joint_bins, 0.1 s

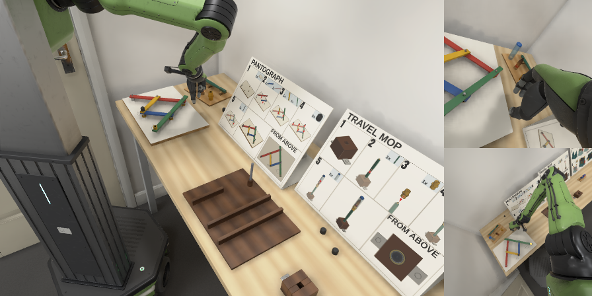R joints -53 81 120 -30 82, 318 -376 117, -1 1 -100, 100 -2 -1, 32, tips 15 23 124, 23 70 125, 6 70 126, -10 40 66. Torso joints 803. Base. Camera -746 -628 755, 76 10 -64, 13 -99 0

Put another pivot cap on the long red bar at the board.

128 137 125 125 144 86 128 128 128 128 128 128 128 128 128 128 128 128 128 128 128 128
